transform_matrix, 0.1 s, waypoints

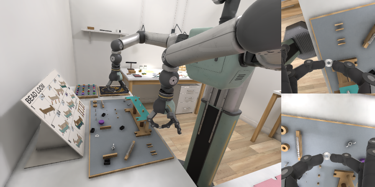R 464 -414 99, 0 0 -100, -100 -9 0, 11, tips 0 -18 130, 23 87 141, 0 11 131, -23 92 138. L 392 62 98, 0 -1 -100, 91 -41 0, 12, tips 0 16 129, 23 -83 142, 0 -13 131, -23 -83 142. Camera 720 466 456, -43 -82 -37, -90 43 9
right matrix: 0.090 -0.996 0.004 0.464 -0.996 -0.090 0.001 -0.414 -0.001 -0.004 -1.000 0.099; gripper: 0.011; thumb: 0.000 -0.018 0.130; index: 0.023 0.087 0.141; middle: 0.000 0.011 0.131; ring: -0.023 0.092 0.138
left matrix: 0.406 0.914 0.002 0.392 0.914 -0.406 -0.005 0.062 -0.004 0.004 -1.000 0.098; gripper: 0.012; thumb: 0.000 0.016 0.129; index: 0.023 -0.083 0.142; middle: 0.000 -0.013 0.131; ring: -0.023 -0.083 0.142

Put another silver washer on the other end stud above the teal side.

right matrix: 0.052 -0.999 -0.002 0.449 -0.999 -0.052 0.004 -0.391 -0.004 0.002 -1.000 0.114; gripper: 0.000; thumb: 0.000 -0.013 0.127; index: 0.023 0.092 0.137; middle: 0.000 0.004 0.127
left matrix: 0.405 0.914 -0.005 0.394 0.914 -0.405 -0.013 0.059 -0.014 0.000 -1.000 0.118; gripper: 0.000; thumb: 0.000 0.012 0.127; middle: 0.000 -0.007 0.128
